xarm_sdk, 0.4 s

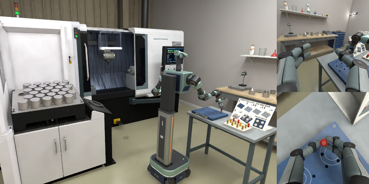R 680 -269 99, 28 -27 -92, -65 -76 2, 11, tips 0 -14 145, 12 15 146, -12 14 146. L 558 203 328, 80 -59 0, -59 -80 -1, 66, tips 0 42 145, 12 -41 147, -12 -41 147. Base. Camera -1686 -1492 926, 59 77 -25, 80 -60 2
right.set_servo_cartesian([680.0, -269.3, 99.1, 178.5, -22.7, -40.2])
right.set_gripper_position(76)
right.move_thumb(0.0, -14.2, 145.1)
right.move_index(11.5, 14.5, 146.5)
right.move_middle(-11.5, 13.9, 146.2)
left.set_servo_cartesian([558.1, 202.8, 327.9, -71.7, -89.2, -144.8])
left.set_gripper_position(445)
left.move_thumb(0.0, 42.4, 145.5)
left.move_index(11.5, -40.6, 146.6)
left.move_middle(-11.5, -40.8, 146.5)
base.move(0.0, 0.0, 0.0)

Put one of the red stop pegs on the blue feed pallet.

right.set_servo_cartesian([679.0, -267.3, 88.8, 177.8, -23.0, -39.9])
right.set_gripper_position(0)
right.move_thumb(0.0, -6.4, 142.1)
right.move_index(11.5, 8.0, 144.4)
right.move_middle(-11.5, 8.4, 144.4)
left.set_servo_cartesian([557.9, 202.8, 328.0, -72.8, -89.2, -143.7])
left.set_gripper_position(449)
left.move_thumb(0.0, 43.1, 145.2)
left.move_index(11.5, -41.5, 146.5)
left.move_middle(-11.5, -41.3, 146.5)
base.move(-0.1, -0.1, 0.0)
